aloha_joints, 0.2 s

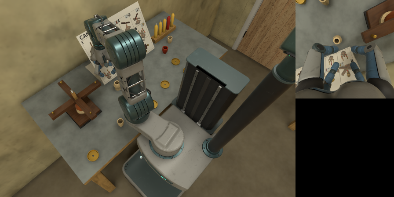R joints 82 21 1 117 -1 62 -33, 15 -468 152, 0 0 -100, 35 -94 0, 59, tips 0 -39 158, 39 0 157, 0 39 158, -39 0 157. Torso joints 594. Base. Camera 330 137 938, -37 -36 -86, -71 71 1
[1.434, 0.364, 0.022, 2.042, -0.010, 1.078, -0.572, 0.37, 0.000, -0.039, 0.158, 0.039, 0.000, 0.157, 0.000, 0.039, 0.158, -0.039, 0.000, 0.157, 0.594, 0.000, 0.000, 0.000]

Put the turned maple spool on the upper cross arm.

[1.450, 0.418, 0.004, 2.231, -0.007, 0.907, -0.575, 0.36, 0.000, -0.039, 0.158, 0.039, 0.000, 0.157, 0.000, 0.039, 0.158, -0.039, 0.000, 0.157, 0.594, 0.000, 0.000, 0.000]
